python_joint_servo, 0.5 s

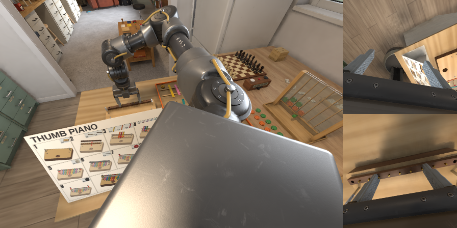R joints 100 54 -118 97 -69 3 2, 502 -437 849, 1 0 -100, -77 -64 -1, 99. L joints 127 -11 -142 43 -84 66 129, 624 108 1169, 0 0 -100, 0 -100 0, 110. Torso joints 701. Head -66 52. Camera 81 -69 1390, 25 -56 -79, -91 -41 0
right.servo_j([1.744, 0.950, -2.062, 1.692, -1.207, 0.055, 0.037])
right.gripper.move(0.099)
left.servo_j([2.224, -0.186, -2.480, 0.759, -1.457, 1.158, 2.257])
left.gripper.move(0.110)
torso.move(0.701)
head.move(-1.153, 0.906)

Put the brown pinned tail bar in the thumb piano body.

right.servo_j([1.738, 0.947, -2.062, 1.689, -1.204, 0.053, 0.036])
right.gripper.move(0.089)
head.move(-1.151, 0.906)
